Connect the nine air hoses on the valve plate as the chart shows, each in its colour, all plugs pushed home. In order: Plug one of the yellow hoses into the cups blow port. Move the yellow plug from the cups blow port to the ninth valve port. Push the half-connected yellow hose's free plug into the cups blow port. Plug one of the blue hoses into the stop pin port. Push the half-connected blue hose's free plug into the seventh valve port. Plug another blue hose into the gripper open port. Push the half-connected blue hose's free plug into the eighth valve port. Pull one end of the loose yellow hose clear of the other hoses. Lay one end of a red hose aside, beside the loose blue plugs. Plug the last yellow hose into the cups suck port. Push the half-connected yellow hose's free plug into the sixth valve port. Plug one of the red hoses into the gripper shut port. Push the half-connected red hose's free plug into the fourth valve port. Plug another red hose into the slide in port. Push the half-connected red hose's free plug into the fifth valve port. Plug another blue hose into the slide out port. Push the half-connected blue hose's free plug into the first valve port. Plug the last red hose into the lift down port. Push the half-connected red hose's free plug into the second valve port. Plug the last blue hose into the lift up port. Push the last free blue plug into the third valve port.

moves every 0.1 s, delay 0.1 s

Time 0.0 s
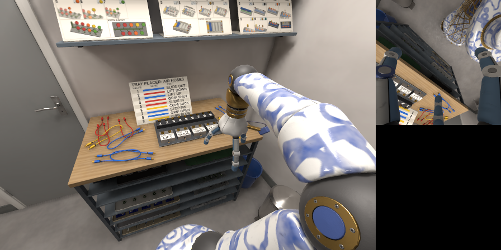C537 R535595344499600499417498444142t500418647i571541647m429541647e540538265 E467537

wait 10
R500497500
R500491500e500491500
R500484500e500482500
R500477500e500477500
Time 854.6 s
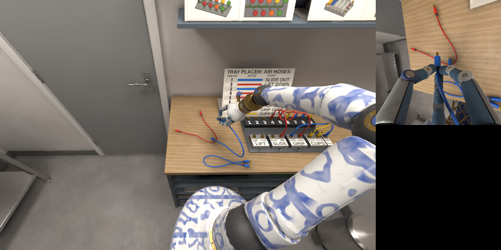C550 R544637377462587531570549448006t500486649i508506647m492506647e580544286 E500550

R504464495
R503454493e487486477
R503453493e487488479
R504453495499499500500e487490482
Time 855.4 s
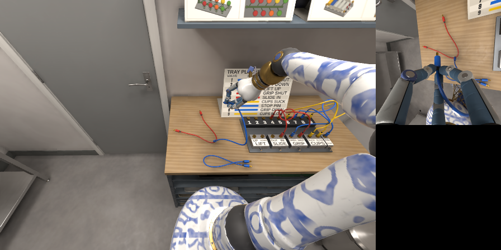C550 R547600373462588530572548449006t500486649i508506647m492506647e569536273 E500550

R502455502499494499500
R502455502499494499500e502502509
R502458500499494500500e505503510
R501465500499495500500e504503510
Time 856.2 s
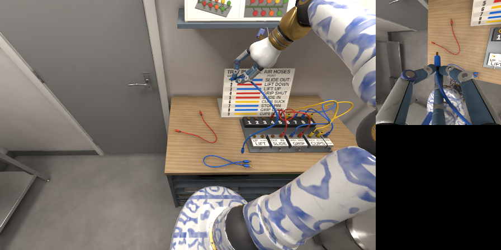C550 R548575373460589524578546457006t500486649i508506647m492506647e569536277 E500550

hold
hold
hold
hold
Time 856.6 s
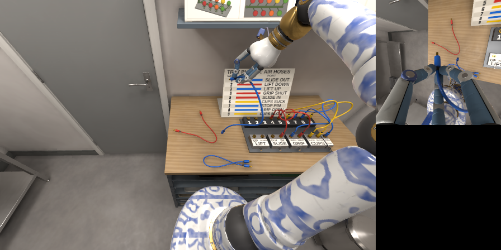C550 R548575373460589524578546457006t500486649i508506647m492506647e569536278 E500550

hold
hold
hold
hold
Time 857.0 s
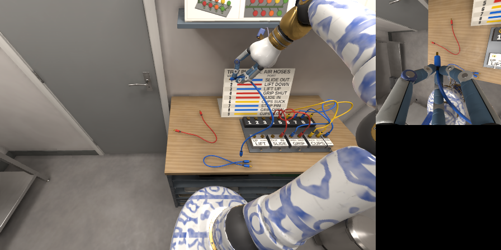C550 R548575373460589524578546457006t500486649i508506647m492506647e569536278 E500550

hold
hold
hold
hold
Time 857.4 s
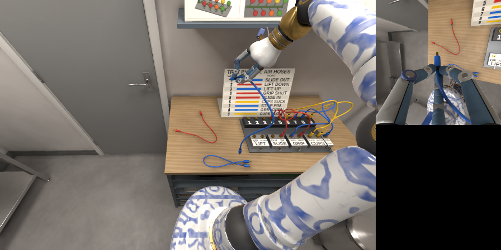C550 R548575373460589524578546457006t500486649i508506647m492506647e569536278 E500550

hold
hold
hold
hold
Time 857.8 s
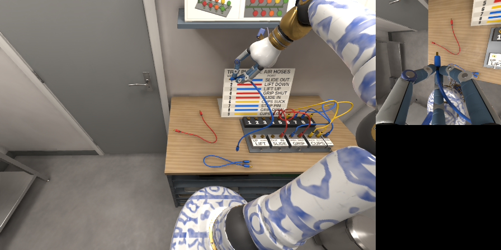C550 R548575373460589524578546457006t500486649i508506647m492506647e569536278 E500550

hold
hold
hold
hold
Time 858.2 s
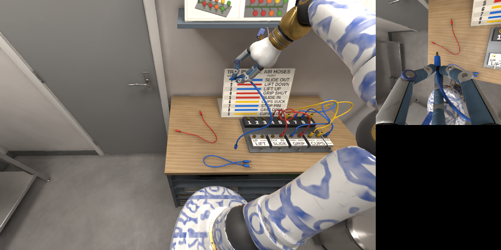C550 R548575373460589524578546457006t500486649i508506647m492506647e569536278 E500550

hold
hold
hold
hold
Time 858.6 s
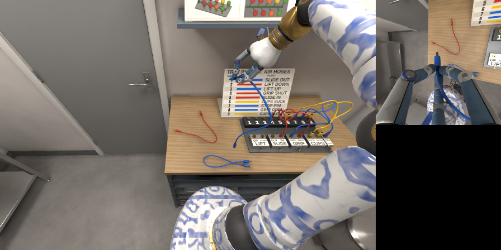C550 R548575373460589524578546457006t500486649i508506647m492506647e569536278 E500550

hold
hold
hold
hold
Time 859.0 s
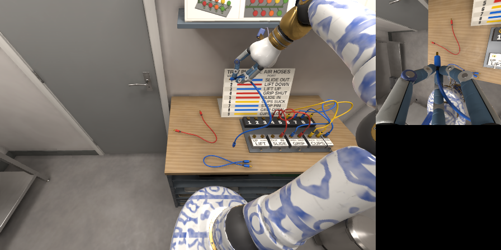C550 R548575373460589524578546457006t500486649i508506647m492506647e569536278 E500550

hold
hold
hold
hold
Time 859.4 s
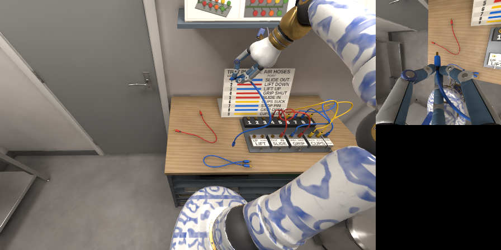C550 R548575373460589524578546457006t500486649i508506647m492506647e569536278 E500550

hold
hold
hold
hold
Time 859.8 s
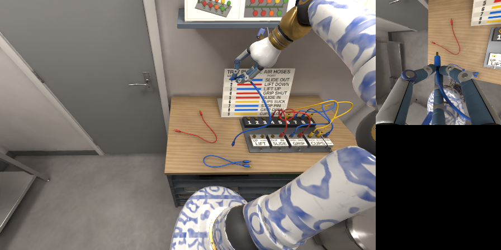C550 R548575373460589524578546457006t500486649i508506647m492506647e569536278 E500550

hold
hold
R500501501500491495500
R500502501500482492500
R500503502500478491500
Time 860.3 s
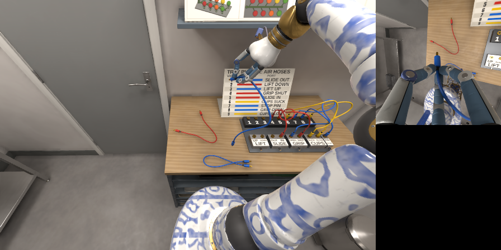C550 R548575373463591519585542468006t500486649i508506647m492506647e570538281 E500550

R500504501500478491500
R499503500500477491500
R499503500500477492500e505511522
R500503501500477493500
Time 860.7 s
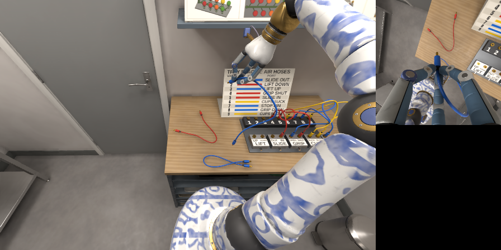C550 R547576374470595508595530498006t500486649i508506647m492506647e572541290 E500550

R500504502500477494500
R500503501500477494500
R500503501501477495500
R501503501502476495500
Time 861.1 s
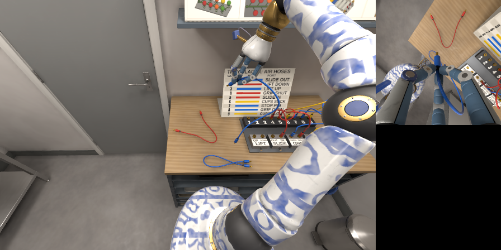C550 R547578374476597500592523531006t500486649i508506647m492506647e572545297 E500550

R501504500503476495500
R501503500503476496500e503505507
R502503500503476496500
R502503501504476496500
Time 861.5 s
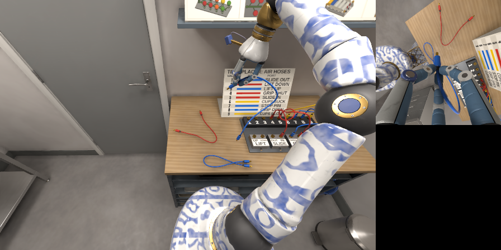C550 R547579374483599497577515562006t500486649i508506647m492506647e573547301 E500550

R501504501504476496500
R502503500504476496500
R503503500504476496500e505504502
R503503500504475496500
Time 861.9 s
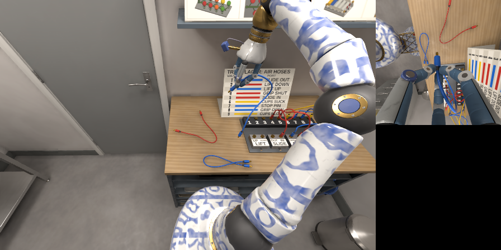C550 R547581375490599498551507586006t500486649i508506647m492506647e574548301 E500550

R503503501503475497500
R503503501503476497500
R504502502502476496500e497498498
R504502502502476496500e496497499
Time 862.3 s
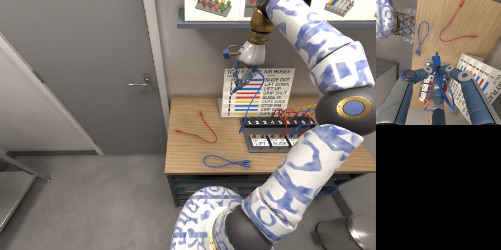C550 R548582375495600500517501599006t500486649i508506647m492506647e574549302 E500550

R503501502501476496500e496497499
R505502502501475497500e497498500
R505502503500475497500e498500501
R506502504500476497500e496499502
